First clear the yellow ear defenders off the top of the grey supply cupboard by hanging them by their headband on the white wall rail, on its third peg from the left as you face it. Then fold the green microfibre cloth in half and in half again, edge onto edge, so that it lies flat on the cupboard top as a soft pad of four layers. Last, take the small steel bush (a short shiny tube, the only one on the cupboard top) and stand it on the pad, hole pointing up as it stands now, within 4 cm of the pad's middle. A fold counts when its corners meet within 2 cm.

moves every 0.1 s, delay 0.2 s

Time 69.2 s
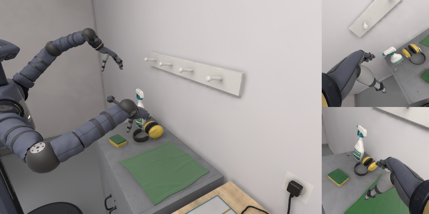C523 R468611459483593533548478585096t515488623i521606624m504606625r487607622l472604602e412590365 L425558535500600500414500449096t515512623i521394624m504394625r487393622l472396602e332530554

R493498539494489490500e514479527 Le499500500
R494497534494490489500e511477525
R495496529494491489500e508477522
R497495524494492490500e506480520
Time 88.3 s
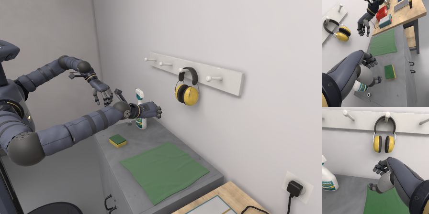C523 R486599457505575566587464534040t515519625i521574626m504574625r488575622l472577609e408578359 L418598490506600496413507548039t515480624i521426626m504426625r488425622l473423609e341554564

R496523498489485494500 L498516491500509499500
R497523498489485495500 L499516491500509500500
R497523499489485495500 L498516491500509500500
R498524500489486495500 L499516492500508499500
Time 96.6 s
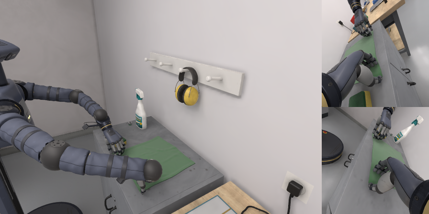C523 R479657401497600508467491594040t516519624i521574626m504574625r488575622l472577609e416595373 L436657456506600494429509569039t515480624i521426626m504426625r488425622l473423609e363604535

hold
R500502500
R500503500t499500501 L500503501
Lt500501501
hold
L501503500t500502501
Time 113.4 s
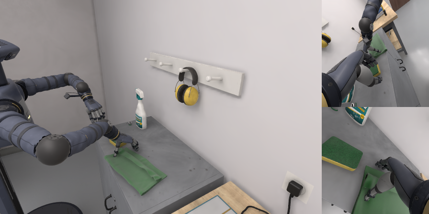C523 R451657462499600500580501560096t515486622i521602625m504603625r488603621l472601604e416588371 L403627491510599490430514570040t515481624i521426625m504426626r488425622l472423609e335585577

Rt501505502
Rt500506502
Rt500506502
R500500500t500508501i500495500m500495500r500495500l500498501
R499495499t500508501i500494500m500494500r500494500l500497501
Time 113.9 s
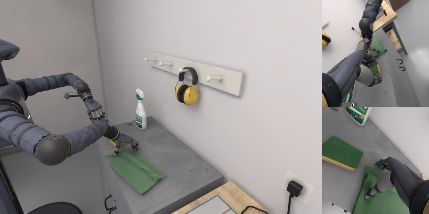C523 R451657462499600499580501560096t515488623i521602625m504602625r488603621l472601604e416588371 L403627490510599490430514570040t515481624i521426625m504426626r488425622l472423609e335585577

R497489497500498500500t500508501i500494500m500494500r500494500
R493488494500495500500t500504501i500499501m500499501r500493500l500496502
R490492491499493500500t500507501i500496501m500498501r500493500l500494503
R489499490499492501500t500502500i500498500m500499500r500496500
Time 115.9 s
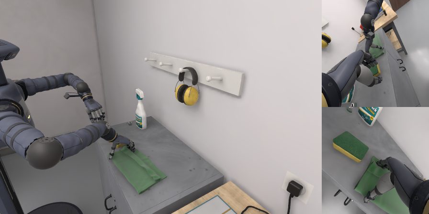C523 R447657458497600497571504570096t515482621i521608623m505613624r487606621l472604602e413588366 L403627490510599490430514570040t515481624i521426625m504426626r488425622l472423609e335585577

R502504502m500497501
R501504501i501503499m500496501
Ri501503499m500496501
Rm500496501
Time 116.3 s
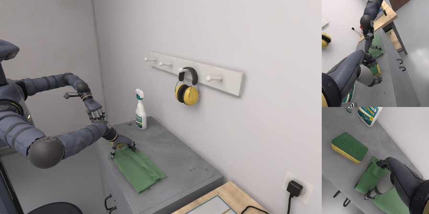C523 R447657459498600497571504570096t516488623i521607624m504611624r487607621l472604602e414588367 L403627490510599490430514570040t515481624i521426625m504426626r488425622l472423609e335585577

Ri500498500m500495501
Ri499496501
Rm500494501
Rm500494502
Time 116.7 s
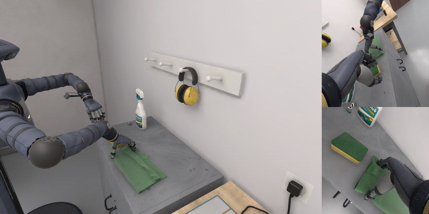C523 R448657459498600498571503570096t515488623i522609623m504610624r487607621l472604602e414588367 L403627491510599490430514570040t515481624i521426625m504426626r488425622l472423609e334585577

Ri500499501m500494502
Rm500493502
Rm500493502
Rm500493502
Rm500493502
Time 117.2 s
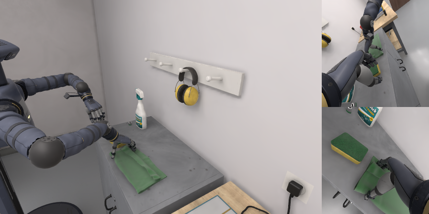C523 R448657460498600498571503570096t515488623i521607624m504609625r487607621l472604602e414588367 L403627491510599490430514570040t515481624i521426625m504426626r488425622l472423609e334585577

hold
hold
Rm500493501
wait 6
Rm501495502
hold
hold
hold
hold
Rm500496501
hold
hold
hold
hold
hold
Rm500496500
hold
hold
Rm500497501
hold
hold
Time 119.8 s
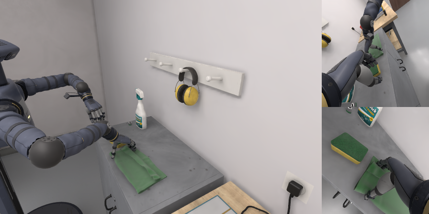C523 R448657460498600498571503570096t516488623i521606624m504606625r487607621l472604602e414588367 L403627491510599490430514570040t515481624i521426625m504426626r488425622l472423609e334585577

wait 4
Rm500496502
hold
Ri501499500
hold
hold
Ri500501500m500497501
hold
hold
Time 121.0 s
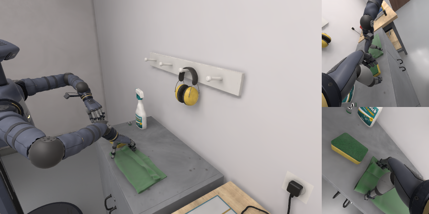C523 R448657460498600498571503570096t516488623i522605624m504606626r487607621l472604602e414588367 L403627491510599490430514570040t515481624i521426625m504426626r488425622l472423609e335585577

Rm499497501
R500501499t499511501i499495501m500494500r500494500l501497502 L503501499
R500490499t499518502i499488502m500488500r500487500l501491504 L511503498
R502478498499499501500t500516501i500487501r500488500l501491504 L521504496501499500500
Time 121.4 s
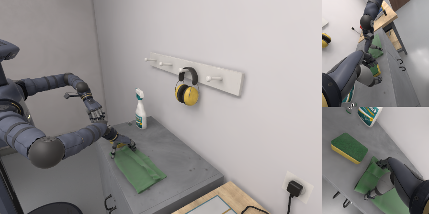C523 R448657460498600498571503570096t516488623i521606624m504606626r487607621l472604603e414588367 L403627491510599490430514570040t515481624i521426625m504426626r488425622l472423609e335585577

R507468496500494499500t500513501i500488500m500489500r500488500l500494503 L526505494502499499500e518498486
R512469492500490497500t500512500i500490500m500489500r500488500l500492503e497492495 L528505494502499499500e519497485
R519477486501486495500t500511500i500490500m500488500r500488500l500485502e491495487 L528504494502499499500
R524488481502483494500t500510500i500489500m500488500r500488500l500484501e490499486 L528504494502499499500
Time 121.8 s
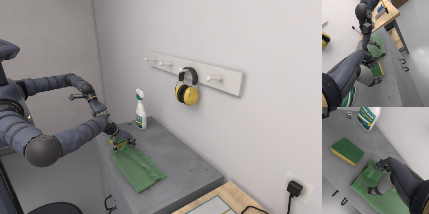C523 R450647458499600497567503574068t515508625i521590626m504592626r488591621l472595607e413585365 L412629489511599492429513569040t515481624i521426625m504426626r488425622l472423609e340585573

R528495479502482494500t500502500i500490500m500489500r500495500l500490500e491500487 L528505494502499498500
R529500479501481493500t500502500i500495500m500494500r500495500e494501492 L527507494502499498500
R529500479501481493500t500499500m500499500r500497500 L527506494502499499500
R529500479502482493500t500505499i500497499m500499499r500497500 L526507493502499499500
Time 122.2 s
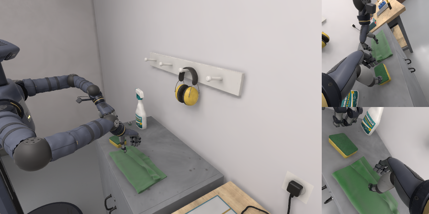C523 R460642451507600500547497588045t515517625i521577626m504577626r488578621l473578609e409584360 L424631486512599495428512569040t515481624i521426625m504426626r488425622l472423609e347585566

R529501478502482493500t500502500i500498500 L526508492502499499500
R529501478501481493500t500503500i500497500m500497500 L526508492502499499500
R528501479501481493500t500499500i501500500m500501500 L526508492502499499500
R528501479501481493500i500501500m500500501 L525509491502499498500
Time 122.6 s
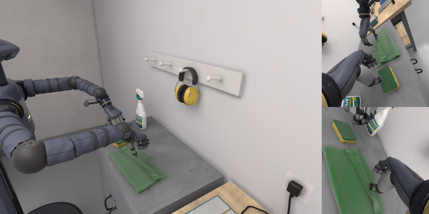C523 R473643442517598505522491597040t515520624i521574625m504575625r488575622l473577609e408585359 L436634483513599498428511568040t515481624i521426625m504426626r488425622l472423609e354587558

R529500479501482493500t500499500i500501500 L524510490502499498500
R529500479501482493500m500499500 L524511490502499499500
R529501478501482493500 L524512490502499499500
R529502479501482493500e519506531 L523511490502499499500
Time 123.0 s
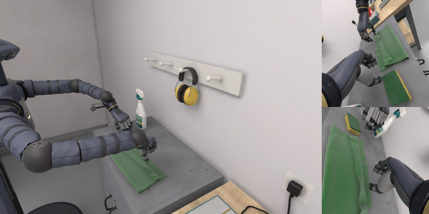C523 R486642433524596513494488599041t515519624i521574625m504575626r488575622l473577609e411588363 L446638480514599501427510568040t515481624i521426625m504426626r488425622l472423609e360589548

R527502481501485494500e521503536 L521511490
R524503483500490496500 L519510491501500499500
R517507487499495498500 L515509492
R511510492 L512506494
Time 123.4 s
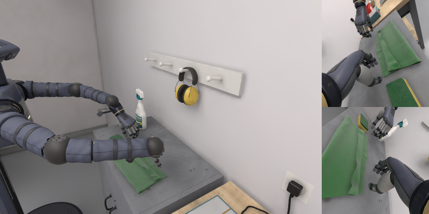C523 R498643425528594522470487594040t515519624i521574625m504574625r488575622l473577609e418591376 L456643475514599504426508567040t515481624i521426625m504426626r488425622l472423609e365592536

R505507496 L506503497
hold
R500500499
hold
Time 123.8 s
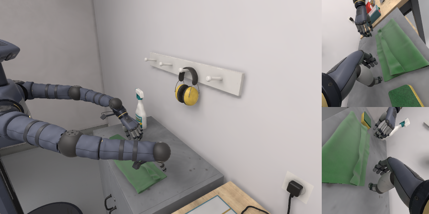C523 R502646422528593522467488594040t515519624i521574625m504574625r488575622l473577609e423593388 L460645473515599504427508567040t515481624i521426625m504426626r488425622l472423609e367595528

L500500500
R500501500 L501502500
R499506500501500499500 L500507500
R498511499 L500512501500500499500
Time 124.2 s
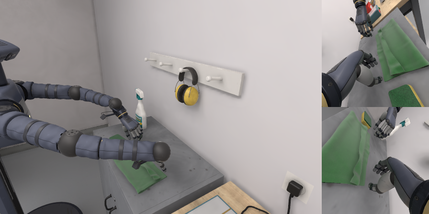C523 R502646422528594521467488594040t515519624i521574625m504574625r488575622l473577609e423593388 L460645473515599504427509567040t515481624i521426625m504426626r488425622l472423609e367595528

R498515499 L500517501
R499516501501500499500 L500519501
R499516501 L500517501
R500513500500500499500 L500515501501500500500e499504497
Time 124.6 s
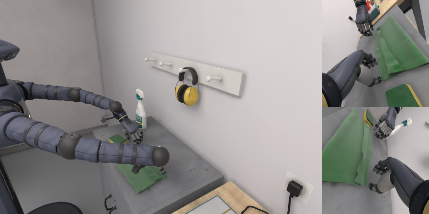C523 R501651422529593522467488594040t515519624i521574625m504574625r488575622l473577609e422596387 L460651474516599504427509567040t515481624i521426625m504426626r488425622l472423609e367597527

R500509500 L500510500
R499506500 L500506500
R499504500 L499504501
L499503501
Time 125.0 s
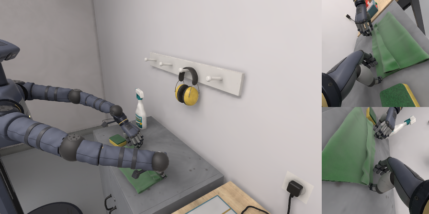C523 R501656422530593523467488593040t515519624i521574625m504574625r488575622l473577609e422598388 L461657474516599505427509567040t515481624i521426625m504426626r488425622l472423609e367600526

Rt501500500 Lt501500500
L501503500
hold
Rt502500500
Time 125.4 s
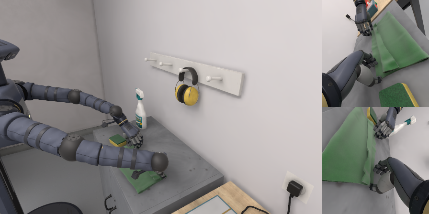C523 R501657422530593523467488594040t514519624i521574625m504574625r488575622l473577609e422599389 L460657474516599505427509567039t514480624i521426625m504426626r488425622l472423609e367600526

Lt502500500
R501503501 L501504501
R501504501
hold
Rt502501501
